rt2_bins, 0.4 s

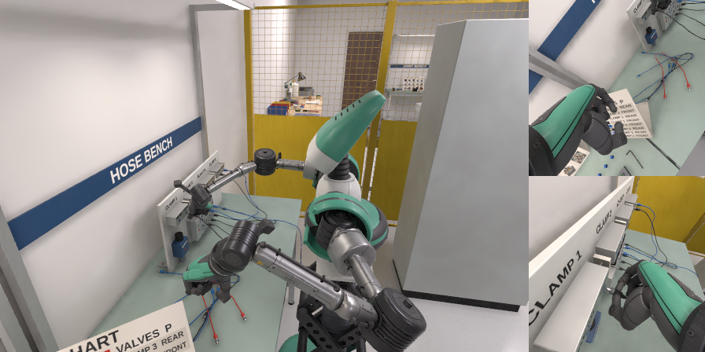R 600 -65 221, 47 0 -88, -5 -100 -3, 0, tips 18 36 106, 19 56 108, 7 45 63, -10 42 56, -22 41 51. L 290 483 380, 0 0 -100, -91 42 0, 10, tips 17 -29 107, 18 -65 108, 6 -44 74, -10 -40 66, -21 -39 60. Base. Camera 77 950 886, 18 -90 -40, -98 -20 -1

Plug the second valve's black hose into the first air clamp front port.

0 132 128 130 128 128 128 255 128 128 128 128 128 128 128 128 128 128 128 128 128 128 128 128 128 128 128 128 128 229 128 128 128 128 128 128 128 128 128 128 128 128 128 128 128 128 128 128
